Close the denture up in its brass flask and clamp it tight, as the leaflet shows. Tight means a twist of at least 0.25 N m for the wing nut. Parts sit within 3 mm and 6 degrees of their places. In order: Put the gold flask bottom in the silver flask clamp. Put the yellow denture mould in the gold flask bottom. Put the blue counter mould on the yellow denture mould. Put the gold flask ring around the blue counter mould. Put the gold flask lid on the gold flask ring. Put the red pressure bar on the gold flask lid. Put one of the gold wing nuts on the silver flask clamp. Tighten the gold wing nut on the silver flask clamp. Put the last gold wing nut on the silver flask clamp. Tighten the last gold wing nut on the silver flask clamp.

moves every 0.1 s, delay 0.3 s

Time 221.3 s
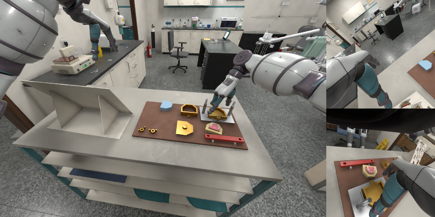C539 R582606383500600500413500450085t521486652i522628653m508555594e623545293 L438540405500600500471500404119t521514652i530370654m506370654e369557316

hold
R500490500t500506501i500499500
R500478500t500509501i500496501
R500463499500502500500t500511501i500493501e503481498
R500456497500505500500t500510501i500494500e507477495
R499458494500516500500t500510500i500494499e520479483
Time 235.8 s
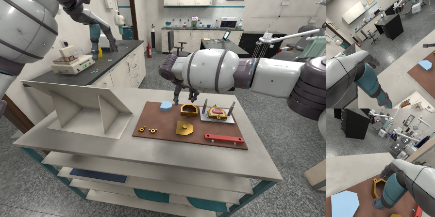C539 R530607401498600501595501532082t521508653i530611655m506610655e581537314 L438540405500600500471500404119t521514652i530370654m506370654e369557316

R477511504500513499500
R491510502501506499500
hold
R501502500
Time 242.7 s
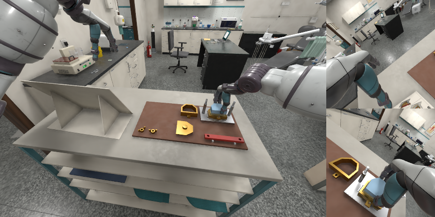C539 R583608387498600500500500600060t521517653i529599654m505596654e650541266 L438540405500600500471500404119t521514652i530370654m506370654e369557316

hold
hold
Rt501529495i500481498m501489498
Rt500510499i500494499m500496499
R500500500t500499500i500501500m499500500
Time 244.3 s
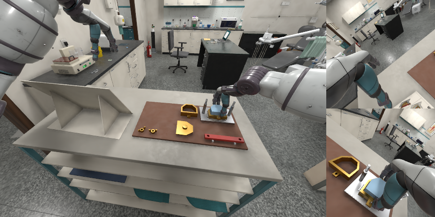C539 R583609387498600500500500600079t521508653i529609654m506607655e650541266 L438540405500600500471500404119t521514652i530370654m506370654e369557316

R454489512500499499500i500499500e478492529
R441495516e469493538
R437497517500499499500e466495538
R441501515500499499500e465499536
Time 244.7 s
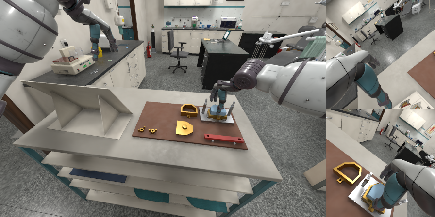C539 R573602389498600500500500600078t521509653i530607654m506607655e645538272 L438540405500600500471500404119t521514652i530370654m506370654e369557317

R451506513500499499500e468502531
R471514507e481507518
R490518503e493510506
R500512500e500507500
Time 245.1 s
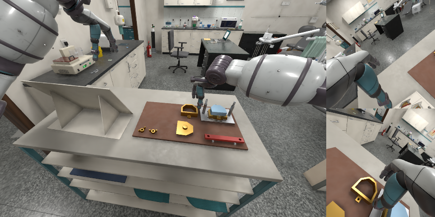C539 R548603396500600499498501600077t521509653i530607654m506607655e631538287 L438540405500600500471500404119t521514652i530370654m506370654e369557316

hold
hold
hold
hold
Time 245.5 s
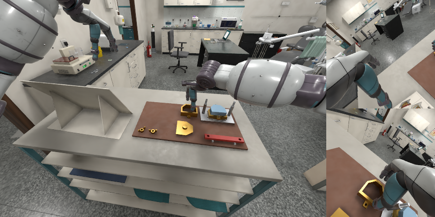C539 R546608396500600499498501600077t521509653i530607654m506607655e628540289 L438540405500600500471500404119t521514652i530370654m506370654e369557316

hold
R500504500t500497500i500503500m500503500
R500507500t500493500i500507500m500507500
R500509499500499500500t500490500i500510500m500510500
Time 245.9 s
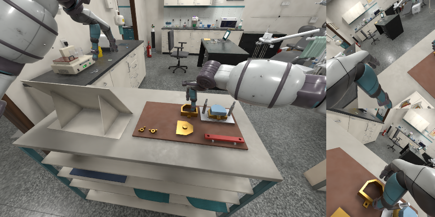C539 R546607396500600500498500600077t521509653i530607654m506607655e629540289 L438540405500600500471500404119t521514652i530370654m506370654e369557316

R500510499t500491500i500509500m500509500
R499512500m500505500
R499514500
R499512500
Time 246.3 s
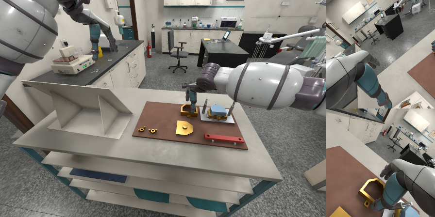C539 R546611396500600500497500600097t521499653i530617655m506617655e629542289 L438540405500600500471500404119t521514652i530370654m506370654e369557316

R500510500
R500506500
hold
hold
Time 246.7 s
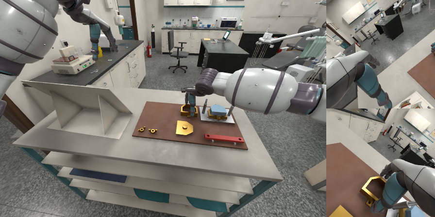C539 R545616396500600500497500600101t521497653i530619655m506618655e628545289 L438540405500600500471500404119t521514652i530370654m506370654e369557316

hold
Rt501504500i500496500m500497500
Rt501505500i500495500m500495500
Rt500505500i500495500
Rt500505500i500495500m500495500
Rt500505500i500495500m500495500
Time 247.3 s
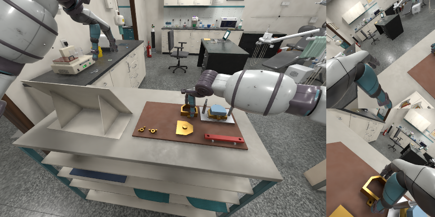C539 R545617396500600500497500600097t521499653i530616655m506617655e628546289 L438540405500600500471500404119t521514652i530370654m506370654e369557316

Rt500505500i500495500m500495500
Rt500505500i500499500m500495500
Rt500499500m500495500
Rt500499500m500495500
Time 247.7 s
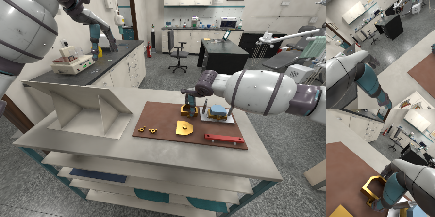C539 R545617396500600500497500600085t522505653i530610654m506610655e628546289 L438540405500600500471500404119t521514652i530370654m506370654e369557316

Rt500501500m500500499
Rt500516500i500490500m500497499
Rt501531498i500481500m500492499
Rt502541495i499474499m500487499
Ri499475498
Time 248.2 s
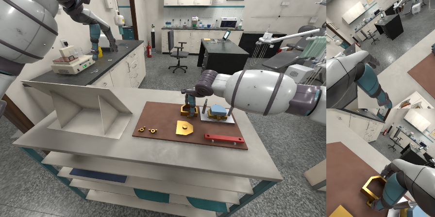C539 R545617396500600500497500600080t522507653i530609654m506606654e628546289 L438540405500600500471500404119t521514652i530370654m506370654e369557316

Rt502540494i500473498m500486498
R500497500e500495500
R500493500e500493500
R500483500e501489500
R499470499e502484499
R499456499e502478498
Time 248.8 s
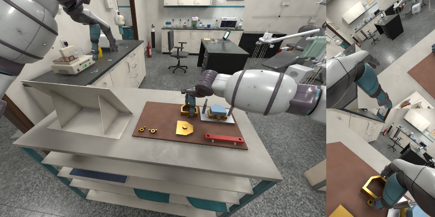C539 R545616396500600500497500600078t521508653i530608655m506605654e628545289 L438540405500600500471500404119t521514652i530370654m506370654e369557316

R499443500e501474498
R502441499e501471497
R506443498e503473495
R518450496e511476487
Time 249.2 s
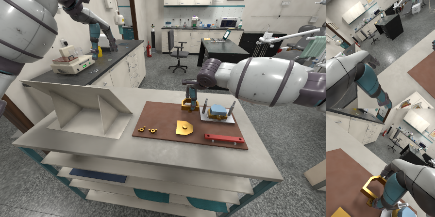C539 R545599396500600500497500600078t521508653i530608655m506605654e629536288 L438540405500600500471500404119t521514652i530370654m506370654e369557316

R536465490e521484478
R552479487e530493469
R560496485e533502465
R559509487e532509464
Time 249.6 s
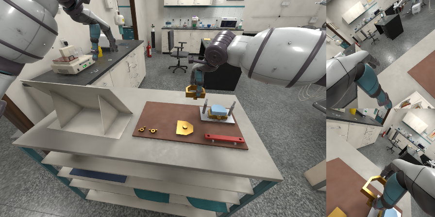C539 R553579394500600500497500600078t521508653i530608655m506605654e634526283 L438540405500600500471500404119t521514652i530370654m506370654e369557316

R554518489e527512468
R540529491e520518476
R522540494e512520486
R507539497e504517496
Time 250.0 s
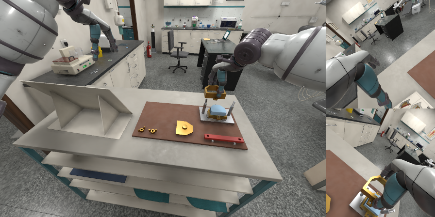C539 R577583389500600500497500600078t521508653i530608655m506605654e646530269 L438540405500600500471500404119t521514652i530370654m506370654e368557316

R501531498e502513498
R499518498e501508499
R499506499e500503500
Re500500500
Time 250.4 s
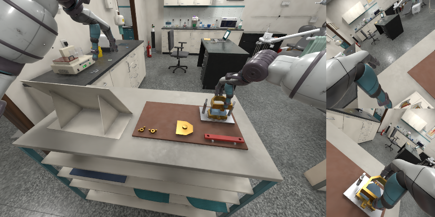C539 R583598386500600500497500600078t521508653i530608655m506605654e650537265 L438540405500600500471500404119t521514652i530370654m506370654e369557316

hold
hold
R499498500500502501500
R499499500500503502500
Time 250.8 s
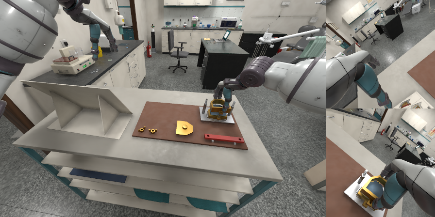C539 R583600386500600500497500600078t521508653i530608655m506605654e650538265 L438540405500600500471500404119t521514652i530370654m506370654e369557316

hold
R500500500
R500504499
R500508499t504540494i499474497
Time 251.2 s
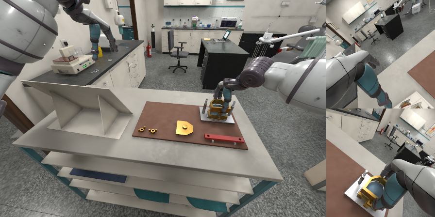C539 R583601386498600500500500600078t521508653i530608655m506605654e650539265 L438540405500600500471500404119t521514652i530370654m506370654e369557316

R500510500
R500510500
R500508499
R500506499e500500500
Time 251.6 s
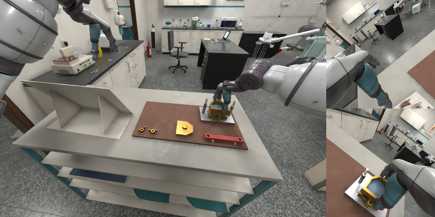C539 R583604386498600500500500600078t522508653i530608655m506605654e650541265 L438540405500600500471500404119t521514652i530370654m506370654e369557316

R500502500
hold
hold
hold
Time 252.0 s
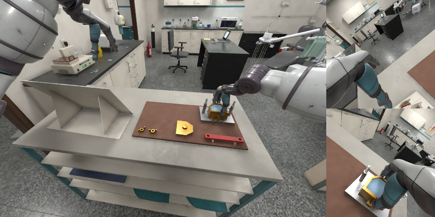C539 R583607386498600500500500600078t522508653i530608655m505605654e650541265 L438540405500600500471500404119t521514652i530370654m506370654e369557316

R500501500t501521499i500487500m500493499
Rt500501500i500500501m500499500
R500500499t500499500i500501500m500501500
hold
Ri500500499m500501500
Rt500499500i500501500
Rt500496500i500504500m500505500
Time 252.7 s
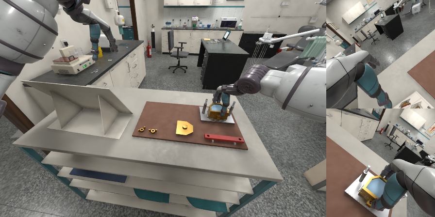C539 R583607386498600500500500600082t522506653i530611655m505607655e650542265 L438540405500600500471500404119t521514652i530370654m506370654e369557316

Rt500493500i500508500m500510500
Rt500495500i500505500m500508500
Rt500499500i500501500m500503500
R500495500i500497500
R500486500
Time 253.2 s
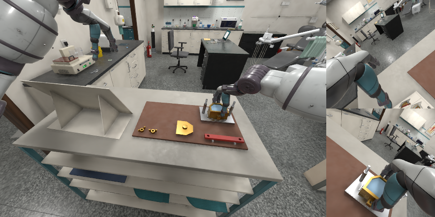C539 R583607386498600500500500600095t522501653i530617654m505614655e650542265 L438540405500600500471500404119t521514652i530370654m506370654e369557316

R499480500
R500479500
R500483500
hold
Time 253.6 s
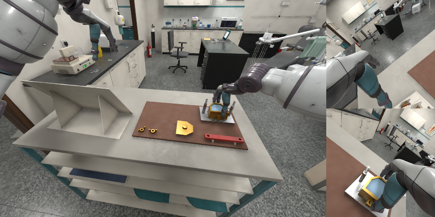C539 R583604386498600500500500600094t522501653i530615654m505616655e650540265 L438540405500600500471500404119t521514652i530370654m506370654e369557316

hold
hold
hold
hold
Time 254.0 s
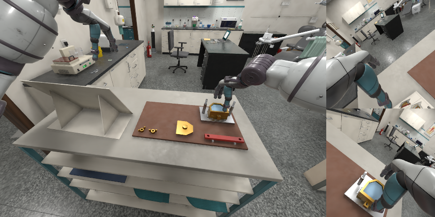C539 R583598386498600500500500600094t522501653i530615654m505616655e650538265 L438540405500600500471500404119t521514652i530370654m506370654e369557316

Rt500499500i499502500m500493499
Rt500494500i497507500m501467489
Rt500489500i494509500m502449468
Rt500488498i493508499m502454449
Ri497507499m500474455
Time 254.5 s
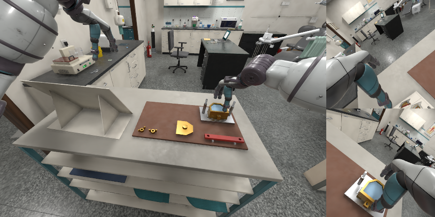C539 R583599386498600500500500600091t521499653i529618654m506603652e650538265 L438540405500600500471500404119t521514652i530370654m506370654e369557316

Rt500496499i497505498m500491478
Ri498503499m501497492
Rm501499494
hold
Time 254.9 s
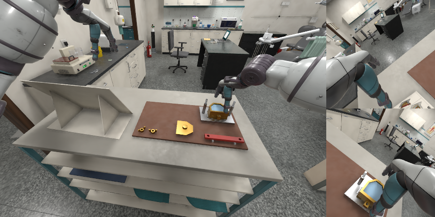C539 R583599386498600500500500600085t521487652i523628653m508555599e650538265 L438540405500600500471500404119t521514652i530370654m506370654e369557316

hold
R498491499500503500500t500506502i500498501e499492501
R493483496500507500500t500510502i500495502e498487502
R481486490500518499500t500512501i500492502e492486510
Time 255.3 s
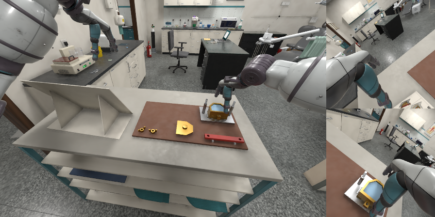C539 R583599386498600500500500600085t521486652i521630653m509554593e650538265 L438540405500600500471500404119t521514652i530370654m506370654e369557316

R470497484499528498500t500511500i500491501
R465504483499534497500t500509499i500490500
R464508483499536497500t500509500i500490500e471497536
R464509482500536497500t500509500i500490500e464497540
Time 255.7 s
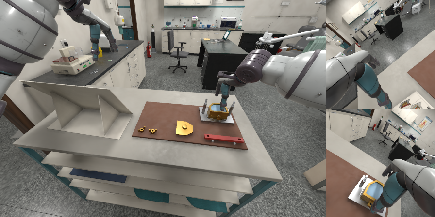C539 R576595383498600500524501597067t522500654i521621655m509554593e647534269 L438540405500600500471500404119t521514652i530370654m506370654e369557316

R464508480500536497500t500509496i500490499e461500540
R464506480500536497500t501510489i500490494e455498541
R463509480499536497500t502510485i502490488e451489540
R463508482499536497500t502506487i503491484e444475539
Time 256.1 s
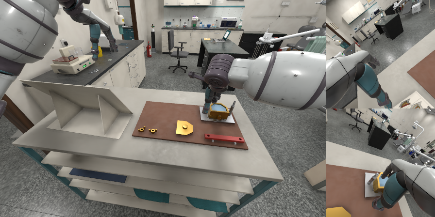C539 R561597374500600501570499571049t522511653i521607655m509554593e633533284 L438540405500600500471500404119t521514652i530370654m506370654e369557316

R463509482499536497500t501506490i502491487e443469534
R463510481500536497500t500507495i501497493e441470530
R464512482500535497500t500506497i501496498e441473526
R471524486499528498500t500502499i500497499e447479520 Le499500499
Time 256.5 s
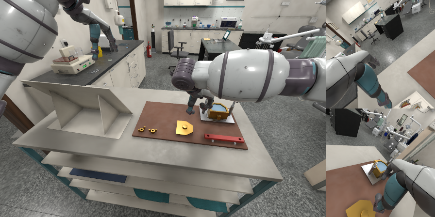C539 R546601366503600500597497526031t524522636i524593638m509554593e613525299 L438540405500600500471500404119t521514652i530370654m506370654e369557316

R480534491499519499500e456483514
R491533495499510499500t500501500e474497509
R498524499i500499500e490507505
R501514500t501504499i501496499m500500498e498507502
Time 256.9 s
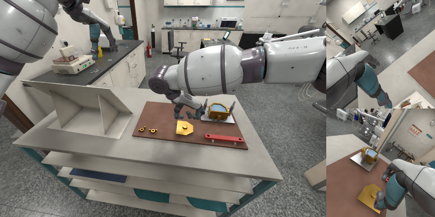C539 R534611360506600499599494486024t524527633i525589635m509554593e591516308 L438540405500600500471500404119t521514652i530370654m506370654e369557316

Rt500500499i500499500m499500500
Rt500499500i500501500m500500501
Rt500499501m500500501
hold
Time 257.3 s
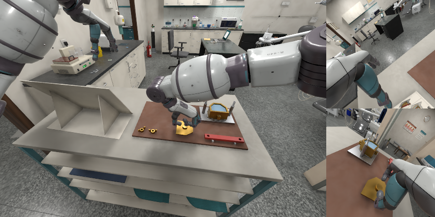C539 R533618360506600499598494483020t524530633i525586634m508554592e588518309 L438540405500600500471500404119t521514652i530370654m506370654e369557316

hold
R500506500
R499512500
R499513500
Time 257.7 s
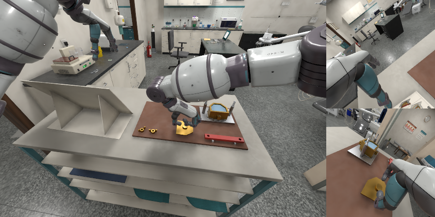C539 R534618360506600499598494483022t524529634i525588635m508554593e588518309 L438540405500600500471500404119t521514652i530370654m506370654e369557316

R500509501
R500505500
R500503499
Rt500499500
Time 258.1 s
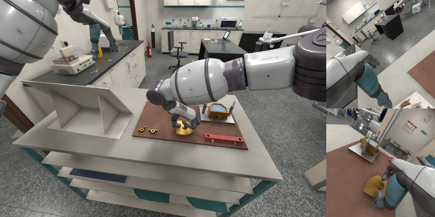C539 R533622360506600499598494483022t524529633i525588635m508554593e587521310 L438540405500600500471500404119t521514652i530370654m506370654e369557316

R500503500500500500500
Rt500502500i500499500
Rt500504501i500496501
hold
Rt500503501i501495500
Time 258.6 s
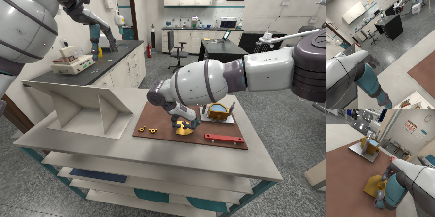C539 R533622360506600499598494483022t524529632i525588635m508554593e588522310 L438540405500600500471500404119t521514652i530370654m506370654e369557316

Ri501494500
Rt500502501
Rt500502500i500500499
Rt500503500i500501499
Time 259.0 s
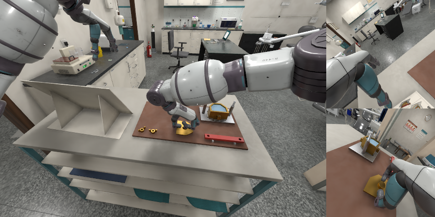C539 R533622360506600499598494483016t524532633i526583635m508554593e588522310 L438540405500600500471500404119t521514652i530370654m506370654e369557316

Rt500503500
Rt500503500
Rt500503500
Rt500503501
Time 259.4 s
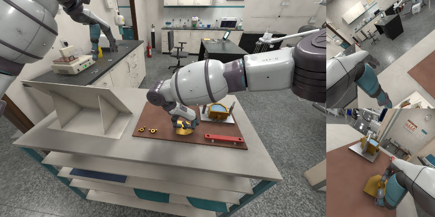C539 R533622360506600499598494483012t524536633i526582635m508554593e588522310 L438540405500600500471500404119t521514652i530370654m506370654e369557316

hold
Rt500501500i500496499
R501501499t501509496i502489496m500500496
Rt502516492i503482492
Rt502518491i503482491m500500496
Rt502520491i503481491m500500496
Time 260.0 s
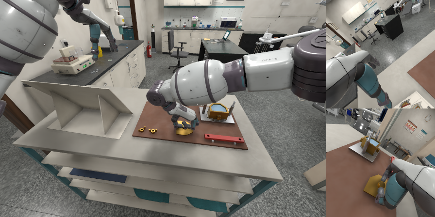C539 R533622360506600499598494483008t524539632i526580634m508554592e588522310 L438540405500600500471500404119t521514652i530370654m506370654e369557316

Rm500500496
Rm500500496
Rm500500496
hold
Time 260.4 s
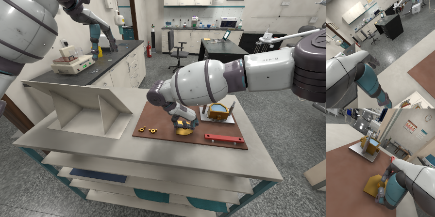C539 R533622360506600499598494483007t524539633i526579635m508555586e588522310 L438540405500600500471500404119t521514652i530370654m506370654e369557316

Rm500500496
R500500500
hold
R500499500i504481490m500501498
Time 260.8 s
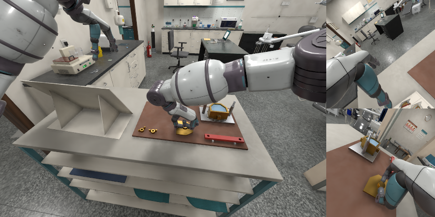C539 R533622360505600499598494483007t524539633i526579635m508555582e588522310 L438540405500600500471500404119t521514652i530370654m506370654e369557316

R500498500
R500494500
R500490500500499500500
R504484499500496500500
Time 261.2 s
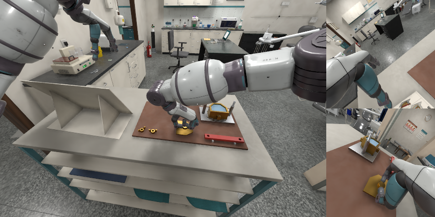C539 R533622360506600499598494483007t524539633i527579635m508555579e588522310 L438540405500600500471500404119t521514652i530370654m506370654e369557316

R509480498500492500500e511480492
R518479497501483501500e523476486
R526482495501474501500e535473479
R532484493500469501500e544475473
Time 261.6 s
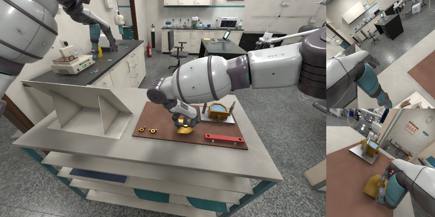C539 R535617359506600499599494489007t524539633i527579635m508556578e590517308 L438540405500600500471500404119t521514652i530370654m506370654e369557316

R534483493500467501500e547475468
R535486492500467501500e551479463
R535486493501467501500t504520489e553483458
R535486495501466501500e554487453
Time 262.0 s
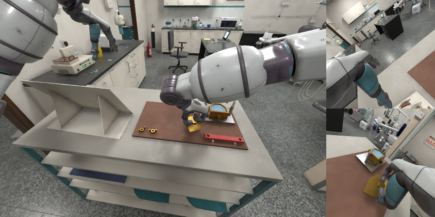C539 R547610357504600501595496531007t524539633i527579635m508556578e607506298 L438540405500600500471500404119t521514652i530370654m506370654e369557316

R536486499501466501500e553491449
R538486506502466501500e550496447
R538487514502467501500e550510448
R536489528501471500500e542523460
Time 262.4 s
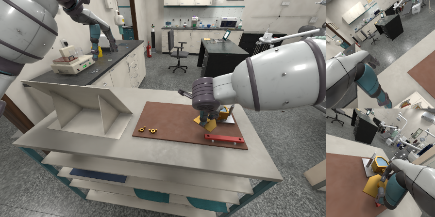C539 R562605356503600503568496573007t525539633i527579635m508556578e629500279 L438540405500600500471500404119t521514652i530370654m506370654e369557316

R533493541501476500500e525520477
R526496549501482501500e507512496
R519496552501487501500e497505507
R514497544501491500500e492504513
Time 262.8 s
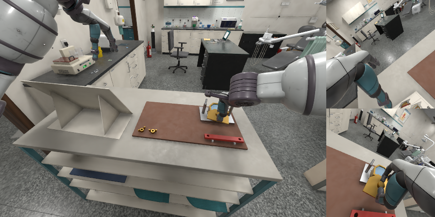C539 R577601367502600505531495595007t525539633i527579635m508556578e644506263 L438540405500600500471500404119t521514652i530370654m506370654e368557316

R510500533501494500500e494506511
R506504518e497506507
R502507506501499501500e499506504
R499505501e501505501
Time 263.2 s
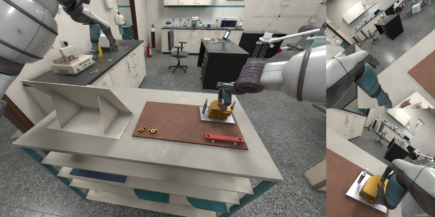C539 R584601384502600505516495599007t525539633i527579635m508556578e643508267 L438540405500600500471500404119t521514652i530370654m506370654e369557316

Re500502501
hold
R500498500
R500499499
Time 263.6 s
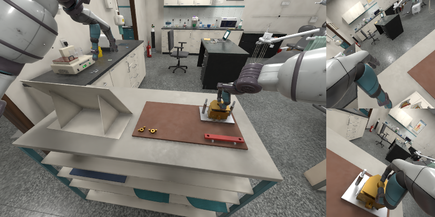C539 R584604386501600505515495599007t525539633i527579635m508556578e642510268 L438540405500600500471500404119t521514652i530370654m506370654e369557316

R499499500
R497499500499501499500
R497499500498501498500
R498499500498500498500
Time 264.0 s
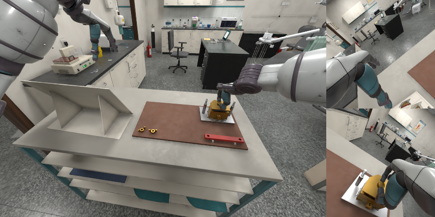C539 R584604386501600506515494599007t525539633i527579635m508556578e642510269 L438540405500600500471500404119t521514652i530370654m506370654e369557316

R499499500
R499500499
R500502499
R500504499
